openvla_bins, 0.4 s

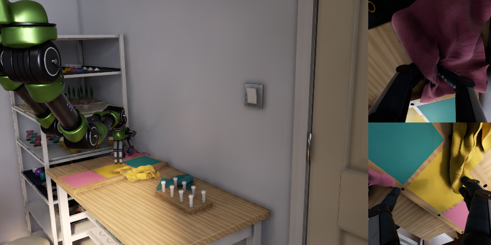R -310 165 1772, 3 98 22, 3 22 -98, 120, tips 0 -69 145, 12 68 147, -12 68 147. L -330 175 1989, 3 98 21, 97 -8 24, 0, tips 0 13 143, 12 2 144, -12 2 145. Base. Camera 1383, -3 -98 -21

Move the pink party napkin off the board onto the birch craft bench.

127 128 128 128 130 129 244 128 128 128 128 128 128 128 128 128 128 128 128 128 128 128 0 128 128 128 128 128 128 128 128 128 128 128 128
